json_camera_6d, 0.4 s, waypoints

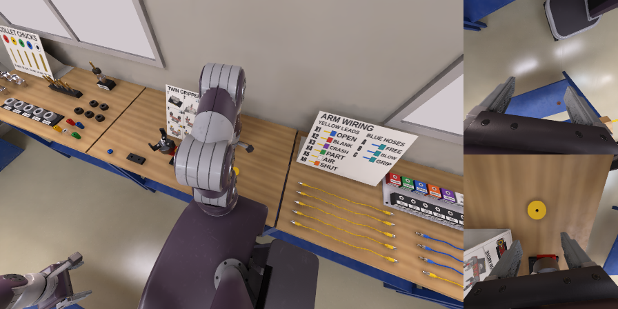R -16 17 813, -7 52 85, -16 83 -53, 70. L -497 412 555, 0 49 87, 60 70 -39, 89. Base. Head -69 61. Camera 868, 0 -49 -87
{"right": {"position": [-0.016, 0.017, 0.813], "rotation": [0.985, 0.173, -0.025, -0.160, 0.834, -0.527], "gripper": 0.070}, "left": {"position": [-0.497, 0.412, 0.555], "rotation": [0.802, -0.521, 0.293, 0.597, 0.700, -0.392], "gripper": 0.089}, "base": [0.000, 0.000, 0.000], "head": [-1.207, 1.058]}

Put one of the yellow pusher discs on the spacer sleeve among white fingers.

{"right": {"position": [0.014, 0.063, 0.881], "rotation": [0.939, 0.303, -0.166, -0.345, 0.818, -0.461], "gripper": 0.070}, "left": {"position": [-0.497, 0.412, 0.555], "rotation": [0.802, -0.520, 0.295, 0.597, 0.699, -0.392], "gripper": 0.089}, "base": [0.000, 0.000, 0.000], "head": [-1.206, 1.058]}
